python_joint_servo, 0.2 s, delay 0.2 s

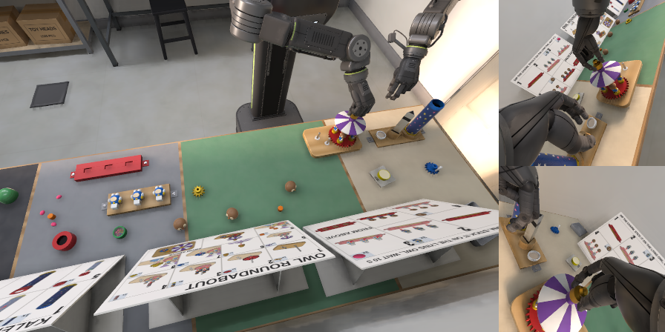R joints 105 15 -106 97 -114 60 -108, 544 52 144, 1 -1 -100, 94 35 1, 3, tips 0 28 105, 25 49 105, 6 38 58, -8 34 52, -18 34 47. L joints 118 66 -120 122 79 -47 31, 486 209 150, 0 0 -100, -86 51 -1, 26, tips 13 -20 105, 20 -58 105, 5 -59 105, -9 -34 55, -18 -34 49. Torso joints 633. Base. Camera 977 -424 726, -48 14 -87, 24 97 3
right.servo_j([1.835, 0.267, -1.858, 1.694, -1.985, 1.053, -1.890])
right.gripper.move(0.003)
right.move_thumb(0.000, 0.028, 0.105)
right.move_index(0.025, 0.049, 0.105)
right.move_middle(0.006, 0.038, 0.058)
right.move_ring(-0.008, 0.034, 0.052)
right.move_little(-0.018, 0.034, 0.047)
left.servo_j([2.057, 1.152, -2.086, 2.132, 1.378, -0.826, 0.535])
left.gripper.move(0.026)
left.move_thumb(0.013, -0.020, 0.105)
left.move_index(0.020, -0.058, 0.105)
left.move_middle(0.005, -0.059, 0.105)
left.move_ring(-0.009, -0.034, 0.055)
left.move_little(-0.018, -0.034, 0.049)
torso.move(0.633)
base.move(0.000, 0.000, 0.000)

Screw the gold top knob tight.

right.servo_j([1.833, 0.266, -1.859, 1.691, -1.985, 1.052, -1.892])
right.gripper.move(0.000)
right.move_thumb(0.011, 0.034, 0.103)
right.move_index(0.018, 0.045, 0.102)
right.move_little(-0.018, 0.034, 0.046)
left.move_thumb(0.012, -0.019, 0.105)
